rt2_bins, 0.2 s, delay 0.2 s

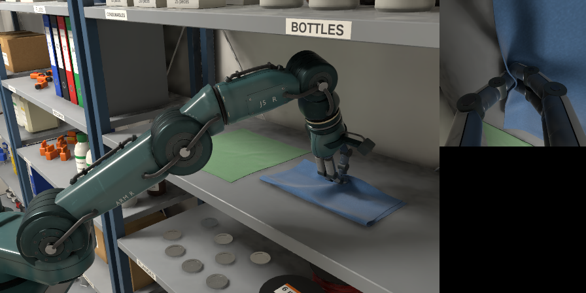R 664 163 1318, 31 31 -90, -63 -64 -44, 0, tips 0 -5 123, 10 4 124, -10 5 125. Camera 522 -591 1666, -10 93 -36, 99 10 -4

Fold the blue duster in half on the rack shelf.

0 128 128 128 128 128 128 236 128 119 130 128 136 129 128 136 129
